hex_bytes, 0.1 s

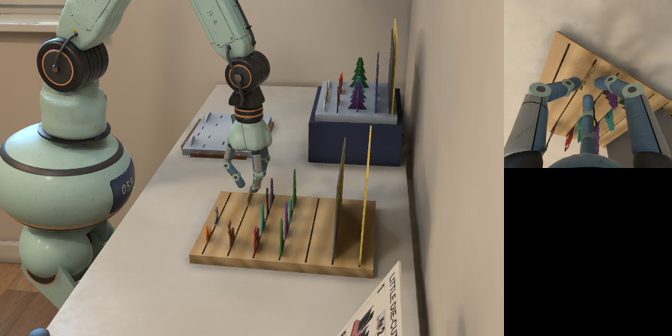R -20 644 1294, 0 100 0, 98 0 -19, 24, tips 0 -20 146, 17 10 146, -17 10 146. Base. Camera 712, -1 43 90, 100 3 0

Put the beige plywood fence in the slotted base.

8047F5834800800800D5D800800800800800800800800800800800800
